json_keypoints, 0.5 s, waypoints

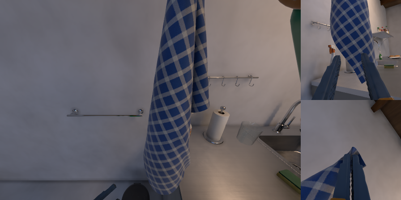R 403 -61 1740, 75 22 62, -35 -66 66, 2. L 317 126 1094, 49 -79 37, -85 -53 0, 37. Head 0 25. Camera 145 1 1535, 91 0 -42, 0 -100 0
{"right": {"points": [313.2, -87.9, 1665.3, 407.3, -53.6, 1732.3, 399.5, -68.3, 1747.1]}, "left": {"points": [258.2, 220.2, 1049.6, 293.3, 110.4, 1093.5, 341.6, 140.7, 1093.6]}, "head": [-0.001, 0.435]}

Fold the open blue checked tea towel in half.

{"right": {"points": [312.7, -85.3, 1666.6, 408.7, -56.7, 1733.3, 400.4, -68.4, 1747.3]}, "left": {"points": [255.9, 216.7, 1048.2, 291.0, 106.8, 1091.9, 339.3, 137.0, 1091.9]}}
